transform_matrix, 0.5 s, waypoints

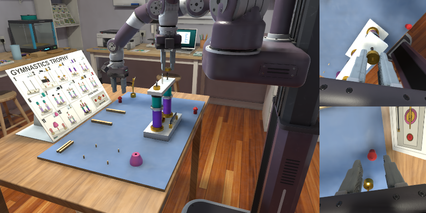R 602 -187 75, 0 0 -100, 100 -1 0, 42. L 309 -71 247, 0 0 -100, -89 -45 0, 25. Base. Camera 41 790 471, 30 -86 -40, -94 -33 0
right matrix: 0.009 1.000 -0.004 0.602 1.000 -0.009 0.001 -0.187 0.001 -0.004 -1.000 0.075; gripper: 0.042
left matrix: 0.448 -0.894 0.000 0.309 -0.894 -0.448 0.002 -0.071 -0.002 -0.001 -1.000 0.247; gripper: 0.025
base: 0.000 0.000 0.000

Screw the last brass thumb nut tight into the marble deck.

right matrix: 0.009 1.000 0.000 0.602 1.000 -0.009 0.004 -0.187 0.004 0.000 -1.000 0.075
left matrix: 0.448 -0.894 0.002 0.309 -0.894 -0.448 0.001 -0.071 0.000 -0.003 -1.000 0.244; gripper: 0.000
